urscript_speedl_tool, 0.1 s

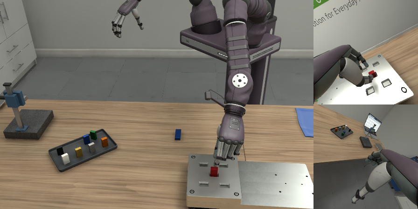R -153 563 1547, 0 100 0, -79 0 -62, 114, tips 15 -24 137, 21 109 141, 4 109 141, -13 110 136, -28 111 118. L 154 721 793, -25 96 -8, 14 12 98, 13, tips 15 -21 140, 15 -63 140, 7 -35 79, -9 -32 70, -22 -31 62. Camera 849, -3 54 84, 100 5 0

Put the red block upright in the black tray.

speedl(in_tool([0.000, 0.000, 0.000, 0.00, 0.00, 0.00]), a=5) # right
rq_move(0) # right
set_thumb([0.000, 0.000, 0.000]) # right
set_index([0.000, 0.000, 0.000]) # right
set_middle([0.000, 0.000, 0.000]) # right
set_ring([0.000, 0.000, 0.000]) # right
set_little([0.000, 0.000, 0.000]) # right
speedl(in_tool([-0.010, -0.003, 0.013, 0.02, 0.04, -0.09]), a=5) # left
rq_move(225) # left
set_thumb([0.000, 0.000, 0.000]) # left
set_index([0.000, 0.000, 0.000]) # left
set_middle([0.000, 0.000, 0.000]) # left
set_ring([0.000, 0.000, 0.000]) # left
set_little([0.000, 0.000, 0.000]) # left
